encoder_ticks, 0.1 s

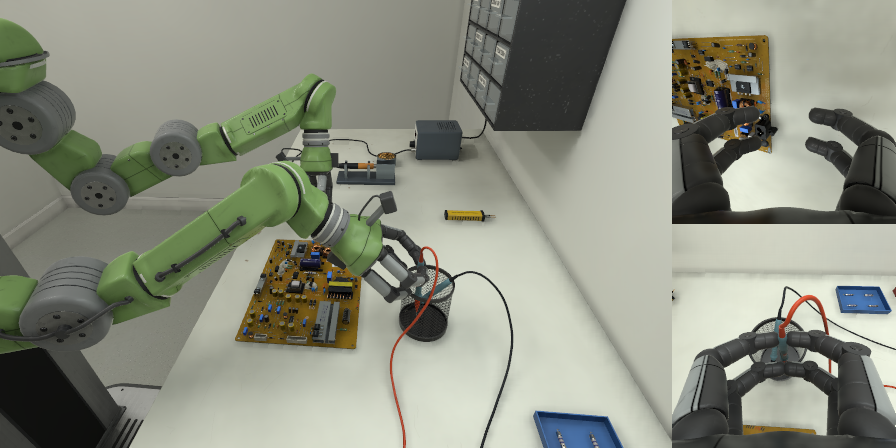R joints -23 31 43 45 140 80 -94, 783 30 115, 80 5 -60, 7 -100 0, 4, tips 18 -11 130, 18 9 131, -18 6 129, -18 -6 129. L joints 21 24 74 12 135 155 11, 580 302 54, 1 -34 -94, 0 94 -34, 48, tips 18 32 131, 18 -32 131, -18 -32 131, -18 32 131. Torso joints 579. Camera 720 -398 504, -12 82 -56, 99 11 -4
1784,2396,2534,2556,3646,2953,977,4,18,-11,130,18,9,131,-18,6,129,-18,-6,129,2286,2326,2884,2188,3578,3813,2174,48,18,32,131,18,-32,131,-18,-32,131,-18,32,131,579

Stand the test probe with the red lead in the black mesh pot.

1785,2395,2534,2557,3647,2953,976,0,18,-7,128,18,3,128,-18,2,127,-18,-2,127,2286,2325,2885,2188,3578,3813,2174,48,18,32,131,18,-32,131,-18,-32,131,-18,32,131,580
